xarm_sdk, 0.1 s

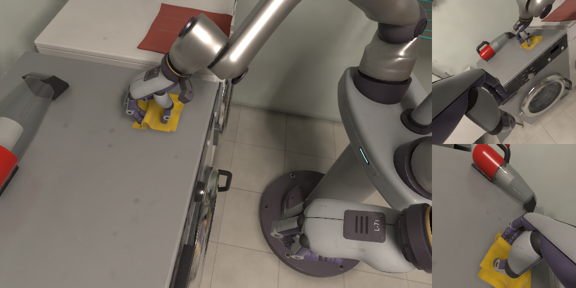R 692 -2 19, -2 0 -100, 98 -18 -2, 38, tips 17 27 136, 25 83 138, 5 79 137, -11 28 75. L 434 349 147, 0 0 -100, -93 37 0, 40, tips 17 -23 137, 25 -80 138, 5 -80 138, -11 -31 88. Camera 607 453 574, -9 -55 -83, -100 8 5
right.set_servo_cartesian([692.1, -1.6, 18.6, -178.6, 0.0, 79.8])
right.set_gripper_position(304)
right.move_thumb(17.2, 26.9, 136.2)
right.move_index(25.3, 82.8, 137.5)
right.move_middle(5.5, 79.4, 136.9)
right.move_ring(-10.9, 28.3, 75.2)
left.set_servo_cartesian([434.0, 348.8, 147.5, -179.7, -0.2, -112.0])
left.set_gripper_position(325)
left.move_thumb(16.6, -23.0, 136.9)
left.move_index(25.1, -79.8, 137.9)
left.move_middle(5.5, -80.1, 137.6)
left.move_ring(-10.9, -30.5, 87.8)

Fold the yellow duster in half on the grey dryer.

right.set_servo_cartesian([692.9, -2.5, 20.8, -171.6, 0.2, 79.8])
right.set_gripper_position(311)
right.move_thumb(16.3, 25.4, 136.2)
right.move_index(25.6, 81.9, 137.5)
right.move_middle(5.5, 79.5, 137.2)
right.move_ring(-11.0, 29.1, 79.4)
left.set_servo_cartesian([434.1, 348.8, 147.4, -179.7, -0.2, -112.0])
left.set_gripper_position(327)
left.move_thumb(16.6, -22.4, 136.3)
left.move_index(25.0, -79.8, 138.0)
left.move_middle(5.5, -80.0, 137.4)
left.move_ring(-10.9, -30.5, 87.9)
